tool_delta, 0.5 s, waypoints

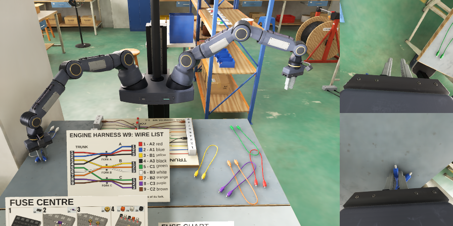R -635 865 987, 0 100 0, -72 0 -69, 12. L 676 645 1332, 0 100 0, -92 0 -39, 23. Base. Camera 878, 0 52 85, 100 0 0

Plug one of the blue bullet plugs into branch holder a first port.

R496496401499500498488 L500500500 B500500500
